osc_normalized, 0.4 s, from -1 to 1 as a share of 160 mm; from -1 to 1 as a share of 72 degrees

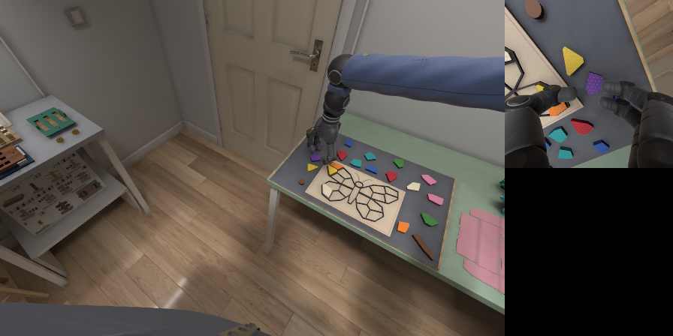R 849 72 40, 0 1 -100, 73 69 1, 36, tips 0 -30 159, 15 28 160, -15 28 161. Camera 130 31 714, 60 29 -75, 43 -90 0

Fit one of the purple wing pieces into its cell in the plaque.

[0.034, 0.059, -0.045, -0.004, 0.005, -0.107, 0.53, 0.000, 0.000, 0.000, 0.000, 0.000, 0.000, 0.000, 0.000, 0.000]
